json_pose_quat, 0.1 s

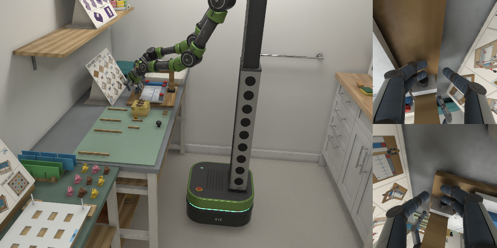R 660 -194 55, 14 46 -87, -92 -27 -30, 22, tips 0 -20 146, 12 19 147, -12 19 146. L 649 -44 49, 20 -34 -92, 98 2 21, 30, tips 0 24 145, 12 -23 147, -12 -23 147. Base. Camera 68 2134 949, 8 -88 -46, -99 -11 3
{"right": {"position": [0.660, -0.194, 0.055], "rotation": [0.239, -0.794, 0.553, 0.076], "gripper": 0.022, "thumb": [0.000, -0.020, 0.146], "index": [0.012, 0.019, 0.147], "middle": [-0.012, 0.019, 0.146]}, "left": {"position": [0.649, -0.044, 0.049], "rotation": [0.194, 0.699, 0.687, -0.046], "gripper": 0.030, "thumb": [0.000, 0.024, 0.145], "index": [0.012, -0.023, 0.147], "middle": [-0.012, -0.023, 0.147]}, "base": [0.000, 0.000, 0.000]}

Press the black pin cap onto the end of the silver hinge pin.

{"right": {"position": [0.661, -0.194, 0.056], "rotation": [0.242, -0.790, 0.559, 0.069], "gripper": 0.031, "thumb": [0.000, -0.027, 0.146], "index": [0.012, 0.026, 0.147], "middle": [-0.012, 0.026, 0.146]}, "left": {"position": [0.650, -0.045, 0.049], "rotation": [0.195, 0.700, 0.686, -0.042], "gripper": 0.039, "thumb": [0.000, 0.031, 0.145], "index": [0.012, -0.030, 0.147], "middle": [-0.012, -0.030, 0.147]}}
